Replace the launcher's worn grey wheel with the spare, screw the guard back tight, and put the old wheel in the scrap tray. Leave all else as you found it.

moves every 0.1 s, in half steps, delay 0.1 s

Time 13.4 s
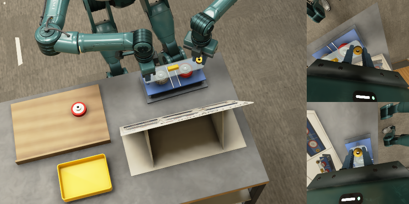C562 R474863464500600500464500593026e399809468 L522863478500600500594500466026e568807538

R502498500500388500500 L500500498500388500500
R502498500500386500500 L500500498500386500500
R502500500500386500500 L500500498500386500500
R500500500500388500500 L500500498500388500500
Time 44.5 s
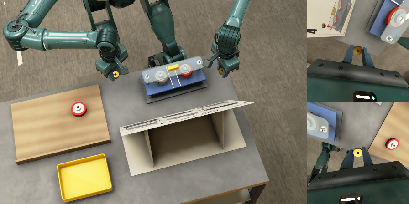C562 R447859462501600500432501426025e373810474 L542861464500600500457499590026e566805536

R482600498500534500500e485536508 L511596493500504500500e495540491
R490590501500524500500 L506582497
R492574499500516500500 L504568500500502500500
R496552500 L502546498
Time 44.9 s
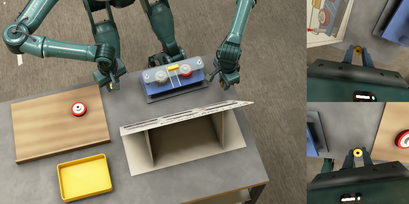C562 R442881462500600500416500445025e369818476 L545882462500600501460499591026e565814534

R498536500500502498518 L500532500498500500518
R502518500 L500516500
hold
hold
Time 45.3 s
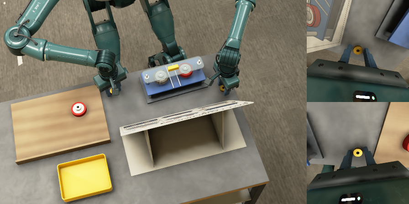C562 R442888462501600500415501447035e369821477 L546888462500600500460500592037e565818534

hold
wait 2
R498476500 L500476500
R498450500500506500500 L500448500500506500500
R502432500500534500500 L500418500500526500500
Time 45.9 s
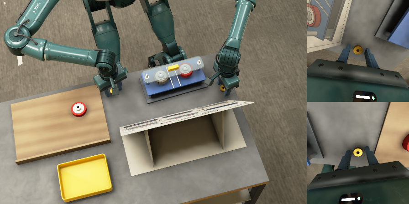C562 R442886462501600500415501447043e368821477 L546886462500600500460500592044e565817534

R506428501500564502527 L498402500502550500500
R506426501500582502500 L496390501500566500500
R506426501500590500500e506468497 L490392503500574500513e501472506
R506430501500588500500e506466497 L463412507500580500500e490456497
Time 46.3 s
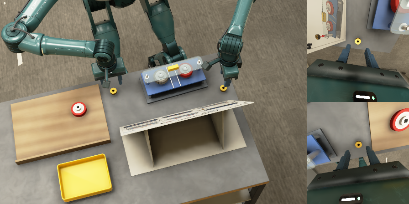C562 R442871462500600500401500485053e369816476 L545866462500600500491500600044e566808535

R506438501500580500500 L430440512502586500500e483458492
R502454500500562500500 L405466517500582498500
R502468500500542500500 L391488521500576500500
R502480500500524500500 L389498521500572500500
